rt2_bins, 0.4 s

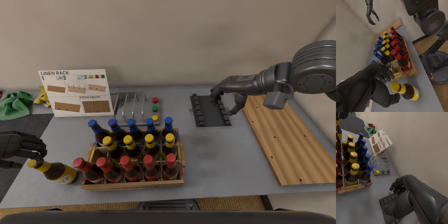R 346 -178 1102, 3 3 -100, 71 70 4, 43, tips 15 18 125, 21 76 125, 3 76 125, -13 76 121, -27 79 109. L 194 422 1026, 0 0 -100, -37 93 0, 43, tips 15 -18 124, 21 -76 125, 4 -76 126, -13 -77 122, -27 -79 109. Base. Head 0 52. Camera 69 1 1431, 61 0 -79, 0 -100 0

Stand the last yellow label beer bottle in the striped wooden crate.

0 128 128 128 128 128 128 141 128 128 128 128 128 128 128 128 128 128 128 128 128 128 128 128 129 116 128 128 128 141 128 128 128 128 128 128 128 128 128 128 128 128 128 128 128 128 128 128 128 128
